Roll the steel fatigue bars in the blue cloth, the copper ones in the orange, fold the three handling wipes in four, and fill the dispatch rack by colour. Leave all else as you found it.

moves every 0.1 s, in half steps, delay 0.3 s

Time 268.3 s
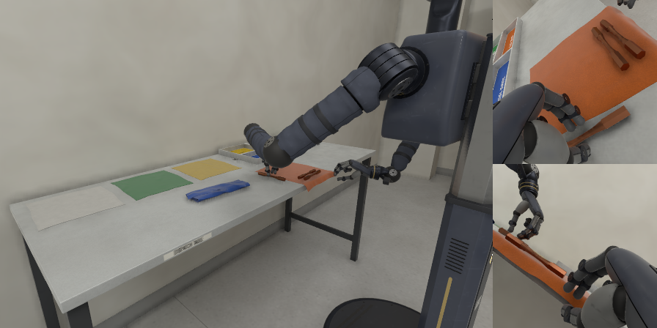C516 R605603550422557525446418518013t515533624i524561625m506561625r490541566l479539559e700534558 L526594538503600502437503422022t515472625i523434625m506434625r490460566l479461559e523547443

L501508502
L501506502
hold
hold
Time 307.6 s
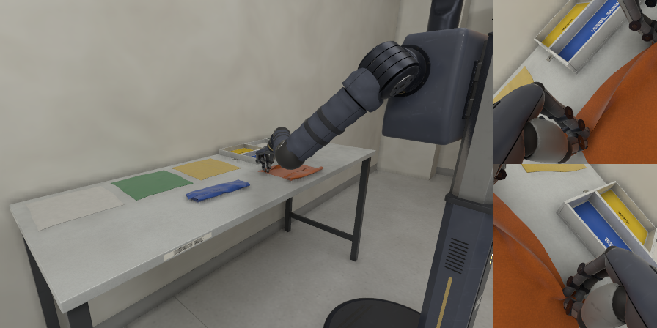C516 R552597594500600500410500544000t515541622i523554625m506553624r490542556l478542551e640508567 L522597559494599510550511414000t515461625i524454624m507450626r490459565l478461559e533551452

Ll501499498
R501500502 L498504501r500500497l500499498
R500494500 L498498501499500498500l500500498
R498490501 L500492503496500498500r499499497l500500498
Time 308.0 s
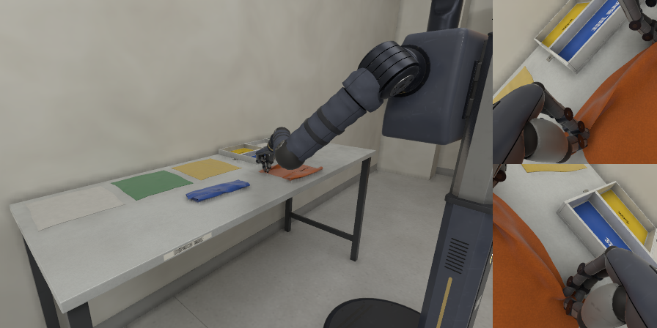C516 R552597594500600500410500544000t515541622i523554625m506553624r490542556l478542551e640508567 L522597559494599510550512414000t516460625i524455624m509450626r490459562l479461556e533551452

R498484501t502512496 L500486503496500498500l500500498
R498482501 L500484503495500496500r500499498l500499498
R499484498i499494498m500495498 L500482503495500496500r500499498
R499486498m500494498 L500484503l500499499
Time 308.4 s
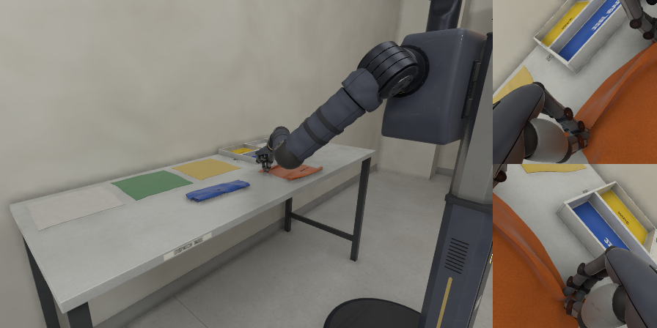C516 R552597594500600500410500544000t515542622i523554625m506553624r490542556l478542551e641507568 L522596559495600508550510414000t516460625i524455624m509450626r490459559l479460553e532551453

R500486500i498493497 L500486503496500498500r500499499
R500486500t502512495 L501486502496500498500
R500490500 L501488502498500497500
R500494500m499494497
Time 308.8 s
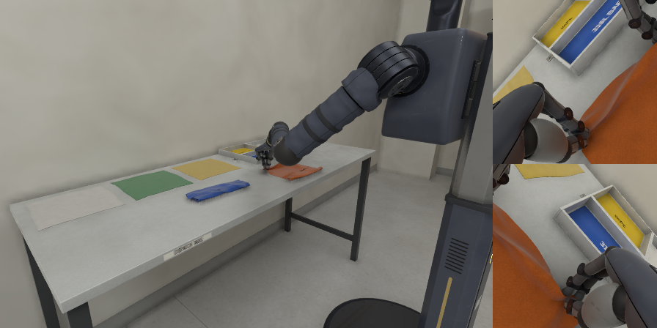C516 R551593594500600500410500544000t515542623i524554625m506553624r490542556l478542551e641505568 L522593559497600505550506414000t516460625i524455624m508450626r490458556l478459551e531549455

R500498500
hold
hold
R505490496 L502492496498500501500
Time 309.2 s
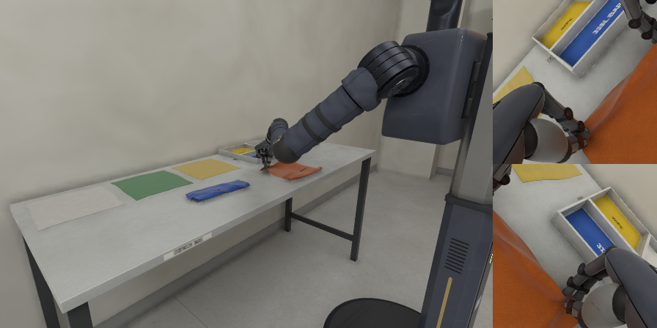C516 R552591594500600500410500544000t515542623i523554625m506553625r490542556l478542551e642504569 L522591560499600503550503414000t515460625i524455624m508450626r490458556l478459551e531548456

R507478492 L507484492e490492497
R508470491 L508476491499502498500
R510466490500498500500e516468508 L510476490
R512464489 L510474490497502500500
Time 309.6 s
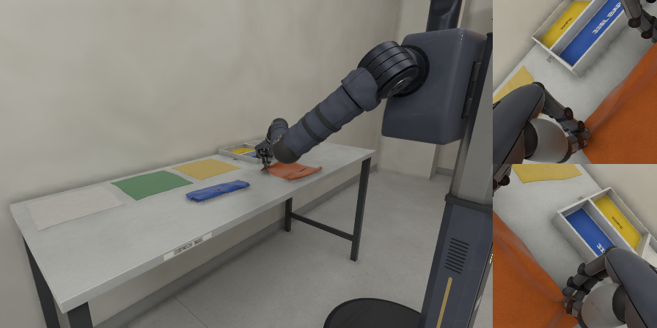C516 R552590594500600500410500544000t515542623i523554625m506553624r490542556l478542551e643503569 L522590559498600502550503414000t515460625i524455624m508450626r490458556l478459551e531548456

R512462489 L511472492
R512464489 L511470492499500498500
R513464488500498500500 L513472490498500497500
R515466487 L513474488
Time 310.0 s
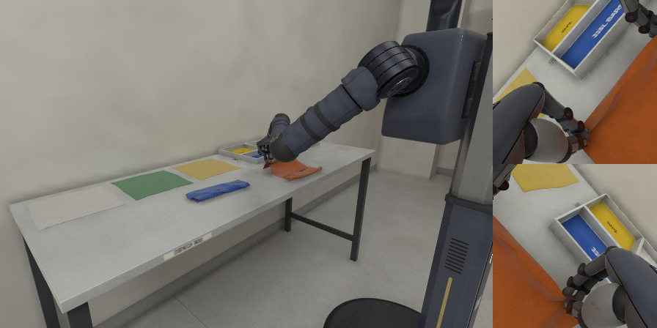C516 R554583591500600500410500543000t515542623i523554625m506553624r490542556l478542551e646497571 L525585557499600501549502413000t515460625i524455624m508450626r490458556l478459551e529546455

R515468487 L515476487
R517472485 L517476485
R515474484e517472503 L517478483
R519476481e517474503 L517480483
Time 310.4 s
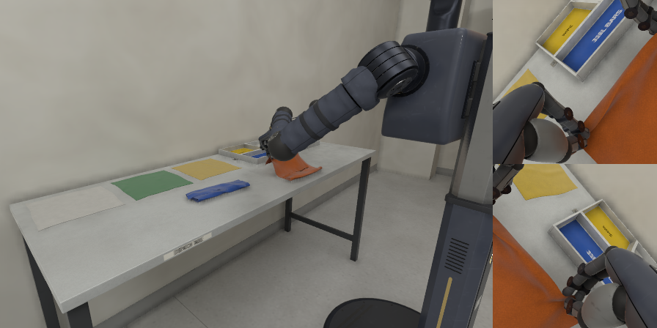C516 R557575589500600500409500542000t515542623i523554625m506553624r490542556l478542551e651492572 L527579555500600500549500413000t515460625i524455624m508450626r490458556l478459551e527545455

R520476480 L519480481
R522478479 L520480480
R522478479 L523482481
R522482479 L521484482
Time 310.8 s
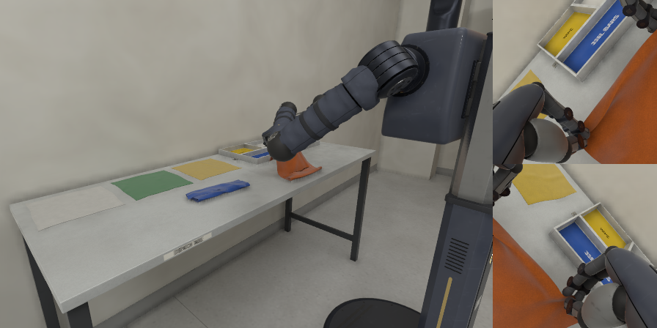C516 R560570585500600500409500542000t515542623i523554625m506553624r490542556l478542551e655487573 L531574552500600500549500413000t515460625i524455624m508450626r490458556l478459551e527545453

R522484479 L520486480
R522486479 L520488480
R522490479 L521490482
R523492478 L521492482
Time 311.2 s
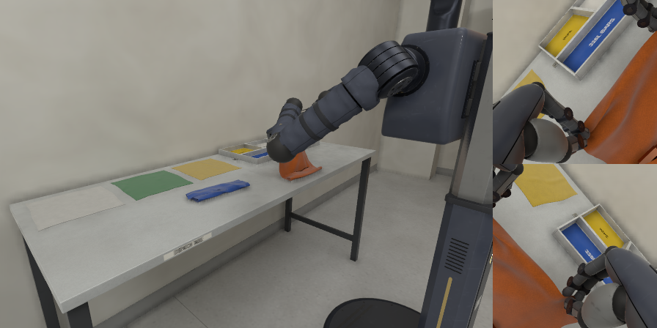C516 R565565581500600500409500542000t515542623i523554625m506553624r490542556l478542551e661484574 L535570547500600500549500413000t515460625i524455624m508450626r490458556l478459551e526546451

R526492478 L520494480
R525492477 L520494480
R522492479e517492500 L520494483
R519494481e514492499 L517496485
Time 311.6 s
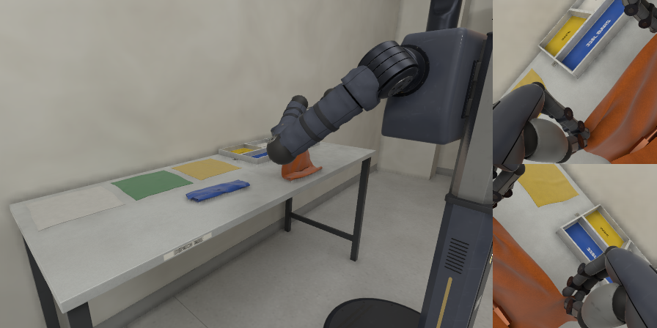C516 R570563576500600500409500542000t515542623i523554625m506553624r490542556l478542551e666483574 L540568543500600500549500413000t515460625i524455624m508450626r490458556l478459551e526546450

R517496485e512494499 L512498486
R510498490 L508498491
hold
hold
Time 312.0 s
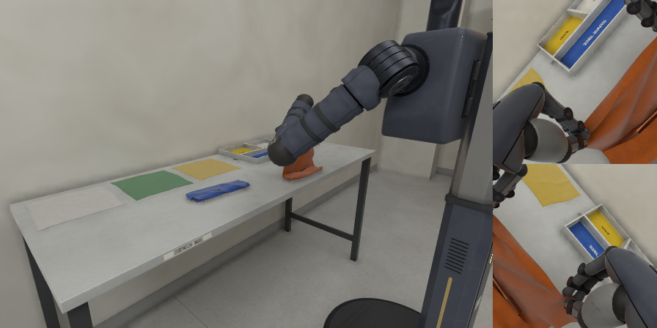C516 R575561572500600500409500542000t515542623i523554625m506553624r490542556l478542551e671481574 L544567539500600500549500413000t515460625i524455624m508450626r490458556l478459551e527547448

hold
hold
hold
hold
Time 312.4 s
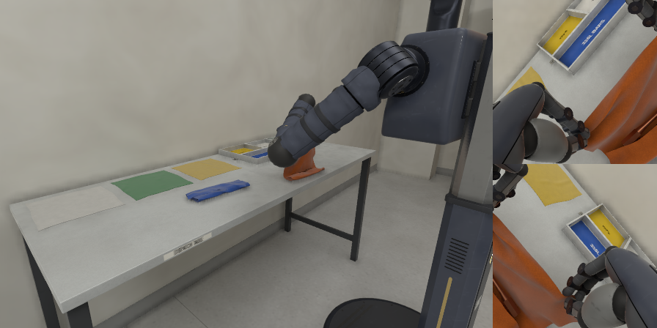C516 R576561571500600500409500542000t515542623i523554625m505553624r490542556l478542551e672481574 L545567538500600500549500413000t515460625i524455624m508450626r490458556l478459551e527548448

hold
hold
hold
R518506484 L513504488
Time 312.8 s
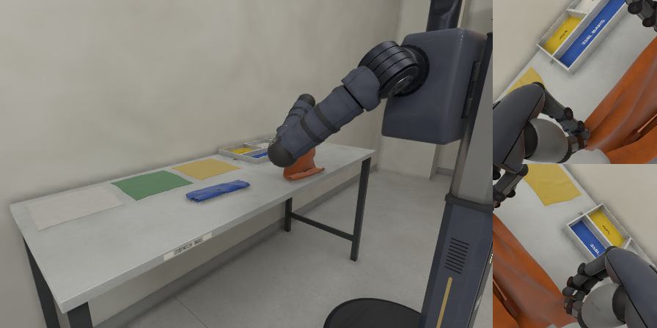C516 R576561571500600500409500542000t515542623i523554625m505553624r490542556l478542551e672481574 L545567538500600500549500413000t515460625i524455624m508450626r490458556l478459551e527548448

R537512465 L527508475e499506486
R548516454 L537510465
R553518451 L540512463
R550522450 L538516464
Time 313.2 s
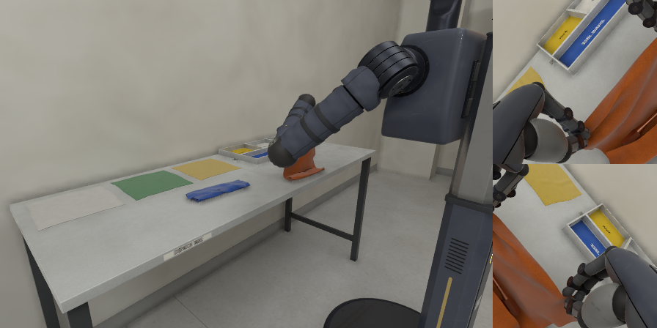C516 R577561570500600500409500542000t515542623i523554625m505553624r490542556l478542551e673481574 L546567538500600500549500413000t515460625i524455624m508450626r490458556l478459551e527548447

R545526457e526516498 L535518467
R537530463e516518498 L532524469
R532534469 L529528471
R530540473 L525532474
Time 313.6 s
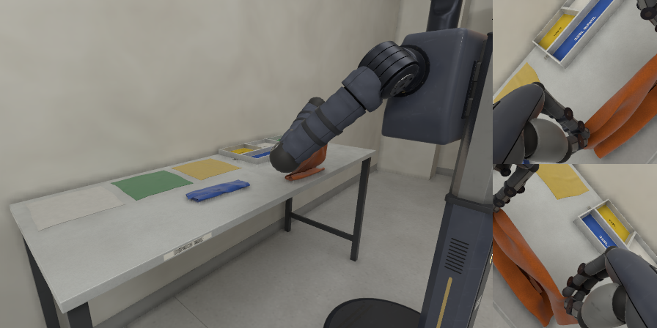C516 R588565559500600500409499543000t515542623i523554625m505553624r490542556l478542551e681486574 L554570530500600500549500413000t515460625i524455624m508450626r490458556l478459551e528551443

R527540475 L525534477
R522544479 L522538479498502501500
R520546483 L517538483
R515548487 L513540488
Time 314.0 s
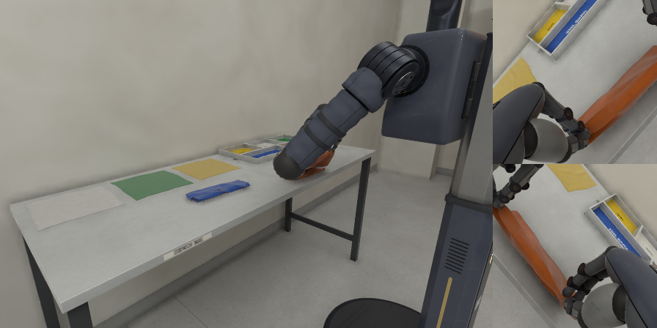C516 R596573552500600500409500542000t515542623i523554625m505553624r490542556l478542551e685491574 L560575524500600500549500413000t515460625i524455624m508450626r490458556l478459551e531555438

R512548489e496530498 L510540490
R508546491e494526499 L510540493
R508540494 L507534492
R505524496 L505520496
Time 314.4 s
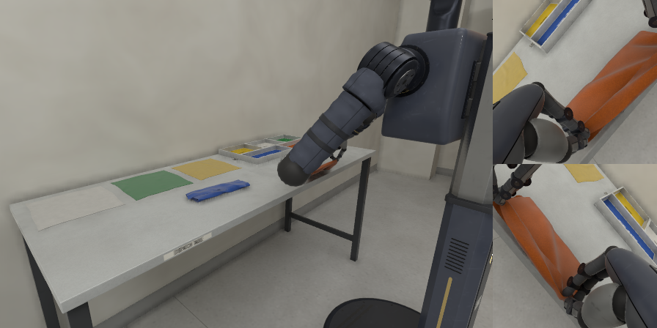C516 R600583548500600500409500543000t515542623i523554625m505553624r490542556l478542551e686499574 L564584520500600500548500413000t515460625i524455624m508450626r490458556l478459551e533558433

L502506499
hold
hold
hold
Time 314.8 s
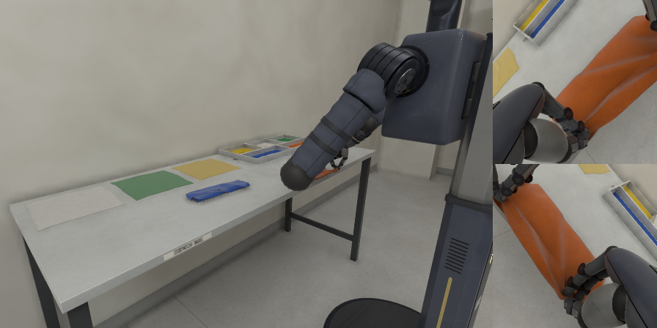C516 R601591547500600500409500542000t515542623i523554625m505553624r490542556l478542551e686504573 L566591519500600499548500413000t515460625i524455624m508450626r490458556l478459551e535559430

hold
hold
hold
hold
